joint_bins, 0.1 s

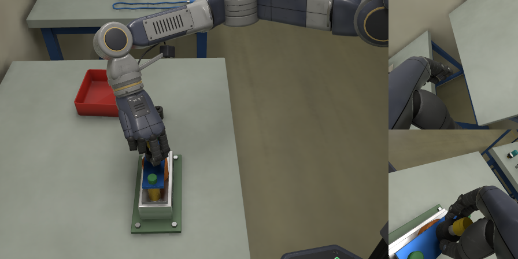R joints 37 79 -83 57 114 -90 -90, 533 -188 151, 0 0 -100, -31 95 0, 27, tips 15 25 124, 25 67 125, 5 67 126, -10 43 55, -22 42 51. L joints 69 61 -48 123 59 -107 25, 413 303 276, 0 0 -100, -100 0 0, 96, tips 15 12 123, 21 -106 124, 4 -106 125, -13 -107 122, -28 -104 102. Torso joints 613. Base. Camera 540 359 760, -12 -69 -71, -98 18 -1

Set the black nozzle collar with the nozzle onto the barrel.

144 126 124 154 115 157 176 32 128 128 128 128 128 128 128 128 128 128 128 128 128 128 128 128 128 128 128 128 128 128 255 128 128 128 128 128 128 128 128 128 128 128 128 128 128 128 128 128 128 128
